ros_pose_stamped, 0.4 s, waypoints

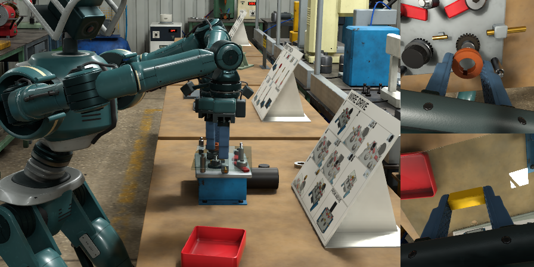R 558 -187 179, 0 0 -100, -36 93 0, 43. L 447 12 139, 0 0 -100, 12 -99 0, 38. Base. Camera 1095 -1500 554, -40 89 -23, 91 41 1
right_pose: {position: {x: 0.5580, y: -0.1872, z: 0.1794}, orientation: {x: 0.181, y: -0.984, z: 0.000, w: 0.001}}
right_gripper: {position: 0.0432}
left_pose: {position: {x: 0.4472, y: 0.0122, z: 0.1391}, orientation: {x: -0.998, y: -0.059, z: -0.001, w: 0.001}}
left_gripper: {position: 0.0379}
base: {forward: 0.0000, left: 0.0000, turn_left: 0.000}

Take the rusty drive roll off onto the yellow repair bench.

right_pose: {position: {x: 0.5576, y: -0.1869, z: 0.1803}, orientation: {x: 0.181, y: -0.984, z: 0.000, w: 0.001}}
right_gripper: {position: 0.0333}
left_pose: {position: {x: 0.3984, y: -0.0009, z: 0.1325}, orientation: {x: -0.926, y: 0.378, z: -0.002, w: 0.000}}
left_gripper: {position: 0.0000}
base: {forward: 0.0000, left: -0.0002, turn_left: 0.000}
